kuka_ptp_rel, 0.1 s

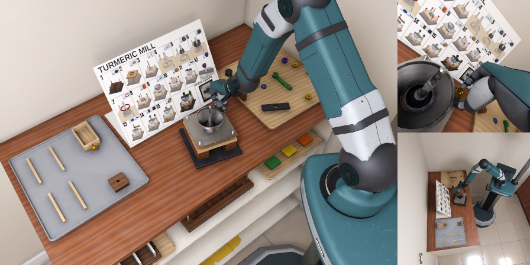R joints 67 45 117 -19 0, 281 -476 102, 0 0 -100, 40 -92 0, 16, tips 15 25 124, 16 67 125, 7 44 71. Torso joints 861. Base. Camera 430 361 1029, -6 -62 -78, -99 11 -1

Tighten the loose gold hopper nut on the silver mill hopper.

GRIP(9.9)
SET_thumb({thumb_x -5.1, thumb_y 4.1, thumb_z 0.0})
SET_index({index_x 4.8, index_y -3.4, index_z 0.0})
